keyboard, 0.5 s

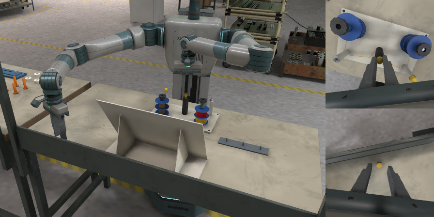R -433 739 1076, 0 100 0, -73 0 68, 42. L 130 655 1350, 0 100 0, -100 0 -2, 17. Base. Camera 787, 1 48 88, 100 -2 0

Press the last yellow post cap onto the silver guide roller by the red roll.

R> d1 f28 s1 x32 L> d1 f16 w1 l1 x7
